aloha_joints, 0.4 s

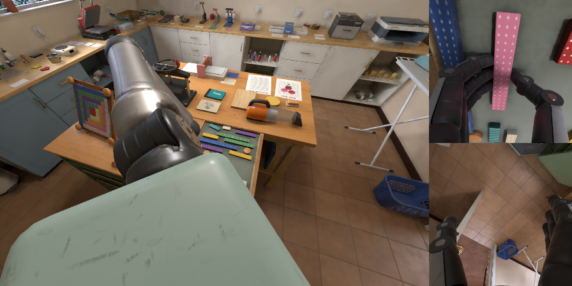R joints -3 135 20 123 -72 44 50, 390 -358 442, 0 0 -100, 0 100 0, 126, tips 0 -75 145, 23 74 147, 0 74 147, -23 74 147. L joints 26 99 -89 134 -32 -29 -26, 154 406 22, -2 -2 -100, 70 72 -3, 24, tips 0 23 145, 23 -18 147, 0 -18 147, -23 -18 147. Torso joints 866. Base. Head 64 52. Camera 84 68 727, 27 55 -79, 90 -44 0
[0.451, 1.729, -1.558, 2.339, -0.560, -0.513, -0.458, 0.19, 0.000, 0.023, 0.145, 0.023, -0.018, 0.147, 0.000, -0.018, 0.147, -0.023, -0.018, 0.147, -0.055, 2.351, 0.353, 2.151, -1.257, 0.768, 0.875, 1.00, 0.000, -0.075, 0.145, 0.023, 0.074, 0.147, 0.000, 0.074, 0.147, -0.023, 0.074, 0.147, 0.866, 0.000, 0.000, 0.000, 1.113, 0.906]

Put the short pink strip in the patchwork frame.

[0.457, 1.754, -1.543, 2.365, -0.584, -0.498, -0.444, 0.06, 0.000, 0.018, 0.143, 0.023, -0.013, 0.146, 0.000, -0.013, 0.146, -0.023, -0.014, 0.147, -0.053, 2.350, 0.352, 2.151, -1.258, 0.768, 0.874, 1.00, 0.000, -0.075, 0.145, 0.023, 0.074, 0.147, 0.000, 0.074, 0.147, -0.023, 0.074, 0.147, 0.866, 0.000, 0.000, 0.000, 1.112, 0.906]
